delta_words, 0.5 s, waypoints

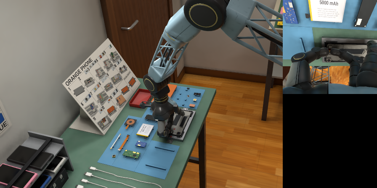R -3 1009 1099, 9 100 2, 39 -5 92, 2, tips 0 -14 157, 30 115 164, 0 11 160, -30 114 166. Camera 1034, -7 59 81, 99 12 0

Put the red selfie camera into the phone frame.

R right 7 up 4 away 10 tipaway 1 open 4t500498500i500504497m500502500r500505496
